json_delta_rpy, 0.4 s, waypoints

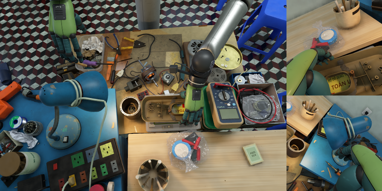R 543 -157 237, 0 0 -100, 100 8 0, 96, tips 15 -12 123, 21 106 124, 4 106 125, -13 107 122, -28 104 102. L 671 198 2, 10 -29 -95, -98 -20 -5, 96, tips -4 18 117, 22 -104 122, 2 -102 124, -13 -104 119, -29 -117 92. Camera 861 107 701, -32 -9 -94, -10 99 -6

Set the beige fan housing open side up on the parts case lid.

{"right": {"position": {"x": -0.1, "y": 0.0, "z": -0.1}}, "left": {"position": {"x": 0.3, "y": 0.1, "z": -12.2}, "rotation": {"roll": 0.0, "pitch": -0.1, "yaw": 0.0}, "grip": 0.94, "thumb": {"thumb_x": -2.0, "thumb_y": -6.2, "thumb_z": 1.4}, "index": {"index_x": -0.1, "index_y": 2.9, "index_z": 0.9}, "middle": {"middle_x": 0.4, "middle_y": 6.6, "middle_z": 0.3}, "ring": {"ring_x": -0.4, "ring_y": 6.6, "ring_z": 1.4}, "little": {"little_x": -0.1, "little_y": -0.8, "little_z": -0.3}}}
